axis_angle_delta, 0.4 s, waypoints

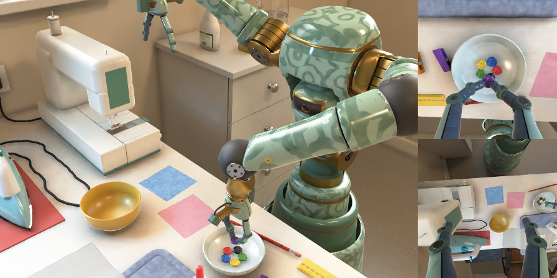R 371 -209 328, 0 0 -100, 0 100 0, 83, tips 0 -50 96, 0 49 97. L 446 102 56, 0 0 -100, 0 -100 0, 6, tips 0 9 96, 0 -8 97. Camera 837 467 597, -57 -63 -53, -74 67 0

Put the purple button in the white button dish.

right position: 0.0 -0.1 0.0
left position: 0.1 0.2 0.0; rotation: 0.79 -0.42 -0.45 0.1; gripper: 0.0; thumb: 0.0 -0.8 -0.3; index: 0.0 1.2 -0.5
